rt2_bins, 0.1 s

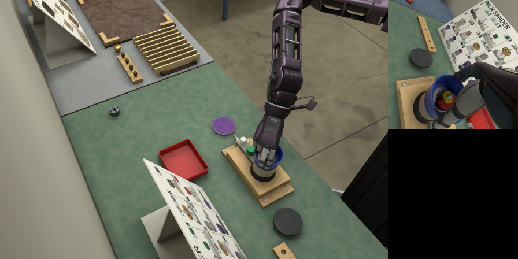R 448 -190 129, 0 -1 -100, 79 61 -1, 74, tips 13 -6 104, 20 81 106, 5 78 105, -8 33 51, -18 34 46. Base. Camera 873 152 861, -31 -54 -78, -87 50 0

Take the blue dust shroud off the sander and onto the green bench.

0 128 128 129 128 128 128 69 128 128 128 128 128 128 128 128 128 128 128 128 128 128 128 128 128 128
